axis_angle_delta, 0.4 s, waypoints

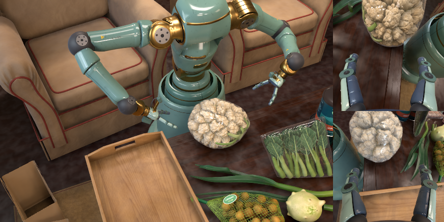R 294 -212 171, 21 81 -55, 97 -9 24, 83, tips 0 -50 96, 0 49 97. L 287 169 140, 7 -73 -68, -100 -9 0, 83, tips 0 50 96, 0 -49 97. Camera 1109 -504 1080, -67 23 -71, 36 93 -4

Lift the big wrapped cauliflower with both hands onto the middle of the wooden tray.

right position: 0.0 0.0 -3.2; rotation: 0.19 -0.98 -0.03 0.6; index: 0.0 0.0 0.0
left position: 0.1 0.1 -3.2; rotation: 0.36 -0.93 0.06 0.6
